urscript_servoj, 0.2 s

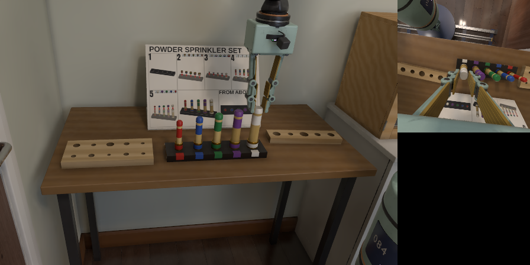R joints 44 15 129 0 36 46, 408 -359 973, 0 0 -100, 100 0 0, 29. Torso joints 20. Base. Camera 766 509 1368, -18 -86 -48, -98 17 6
servoj([0.7601, 0.2576, 2.2550, 0.0004, 0.6315, 0.8079])
rq_move(213)
set_torso([0.020])
set_base([0.000, 0.000, 0.0000])

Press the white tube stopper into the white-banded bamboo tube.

rq_move(192)
set_base([0.000, 0.000, -0.0001])
